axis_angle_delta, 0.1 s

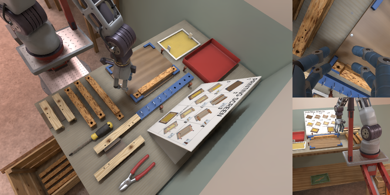R 738 180 919, 0 1 -100, -59 80 1, 39, tips 18 -28 146, 18 28 146, -18 28 146, -18 -28 146. Base. Camera 1036 -15 1505, -27 35 -90, 65 75 10

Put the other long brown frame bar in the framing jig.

position: -1.0 -2.7 0.1; rotation: -0.01 0.00 -1.00 8.5; thumb: 0.0 0.0 0.0; index: 0.0 0.0 0.0; middle: 0.0 0.0 0.0; ring: 0.0 0.0 0.0
base: 0.0 0.0 0.0
